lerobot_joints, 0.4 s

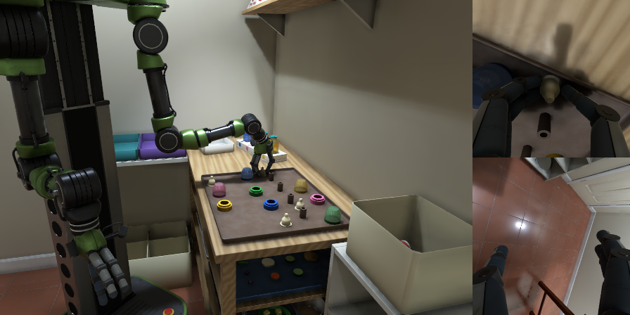R joints 14 -12 117 0 -103 0, 471 -320 855, 66 -17 -73, 71 -18 68, 126, tips 0 -75 146, 12 74 147, -12 74 147. L joints 47 0 103 -12 -64 -161, 368 563 825, 0 0 -100, 43 90 0, 30, tips 0 24 145, 12 -24 146, -12 -23 146. Torso joints 644. Base. Camera 994 -642 1350, -51 80 -32, 84 54 0
{"right_j1.pos": 14.2, "right_j2.pos": -11.5, "right_j3.pos": 117.3, "right_j4.pos": -0.1, "right_j5.pos": -102.8, "right_j6.pos": 0.3, "right_grip.pos": 100, "right_thumb_x.pos": 0.0, "right_thumb_y.pos": -74.9, "right_thumb_z.pos": 145.6, "right_index_x.pos": 11.5, "right_index_y.pos": 73.7, "right_index_z.pos": 146.7, "right_middle_x.pos": -11.5, "right_middle_y.pos": 73.7, "right_middle_z.pos": 146.7, "left_j1.pos": 47.2, "left_j2.pos": -0.3, "left_j3.pos": 102.9, "left_j4.pos": -12.3, "left_j5.pos": -64.3, "left_j6.pos": -161.3, "left_grip.pos": 24, "left_thumb_x.pos": 0.0, "left_thumb_y.pos": 23.9, "left_thumb_z.pos": 145.2, "left_index_x.pos": 11.5, "left_index_y.pos": -24.0, "left_index_z.pos": 146.1, "left_middle_x.pos": -11.5, "left_middle_y.pos": -22.9, "left_middle_z.pos": 146.4, "t1.pos": 644.1, "forward.pos": 0.0, "left.pos": 0.0, "turn_left.pos": 0.0}

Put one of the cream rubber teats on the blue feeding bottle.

{"right_j1.pos": 14.2, "right_j2.pos": -11.5, "right_j3.pos": 117.3, "right_j4.pos": -0.1, "right_j5.pos": -102.8, "right_j6.pos": 0.3, "right_grip.pos": 100, "right_thumb_x.pos": 0.0, "right_thumb_y.pos": -74.8, "right_thumb_z.pos": 145.6, "right_index_x.pos": 11.5, "right_index_y.pos": 73.6, "right_index_z.pos": 146.8, "right_middle_x.pos": -11.5, "right_middle_y.pos": 73.6, "right_middle_z.pos": 146.8, "left_j1.pos": 47.2, "left_j2.pos": -0.3, "left_j3.pos": 102.9, "left_j4.pos": -12.3, "left_j5.pos": -64.3, "left_j6.pos": -161.3, "left_grip.pos": 16, "left_thumb_x.pos": 0.0, "left_thumb_y.pos": 21.5, "left_thumb_z.pos": 145.4, "left_index_x.pos": 11.5, "left_index_y.pos": -16.5, "left_index_z.pos": 147.1, "left_middle_x.pos": -11.5, "left_middle_y.pos": -20.4, "left_middle_z.pos": 146.7, "t1.pos": 644.1, "forward.pos": 0.0, "left.pos": -0.1, "turn_left.pos": 0.0}
